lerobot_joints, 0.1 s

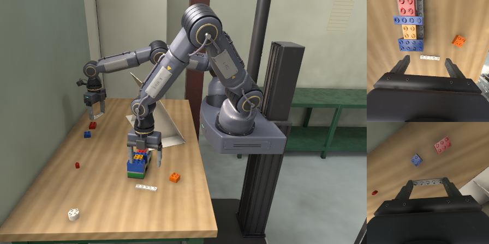R joints -18 83 -39 29 19 76 27, 683 -93 917, 0 0 -100, -38 -92 0, 79. L joints 16 36 3 111 -39 34 -84, 419 286 899, 0 -1 -100, -97 23 0, 93. Torso joints 592. Base. Camera 347 1070 1439, -7 -90 -43, -100 6 4
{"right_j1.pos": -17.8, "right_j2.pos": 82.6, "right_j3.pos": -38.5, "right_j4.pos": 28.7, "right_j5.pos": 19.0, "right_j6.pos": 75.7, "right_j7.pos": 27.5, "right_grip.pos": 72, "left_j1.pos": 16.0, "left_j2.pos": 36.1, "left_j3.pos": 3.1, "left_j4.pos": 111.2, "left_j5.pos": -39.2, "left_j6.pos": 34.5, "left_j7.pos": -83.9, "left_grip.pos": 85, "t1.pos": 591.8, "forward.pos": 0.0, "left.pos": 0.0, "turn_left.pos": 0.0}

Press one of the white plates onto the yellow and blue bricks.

{"right_j1.pos": -17.8, "right_j2.pos": 82.7, "right_j3.pos": -38.6, "right_j4.pos": 28.6, "right_j5.pos": 19.0, "right_j6.pos": 75.7, "right_j7.pos": 27.5, "right_grip.pos": 63, "left_j1.pos": 19.5, "left_j2.pos": 37.2, "left_j3.pos": 2.2, "left_j4.pos": 110.3, "left_j5.pos": -40.5, "left_j6.pos": 32.8, "left_j7.pos": -87.5, "left_grip.pos": 88, "t1.pos": 591.7, "forward.pos": -0.2, "left.pos": -0.1, "turn_left.pos": 0.0}
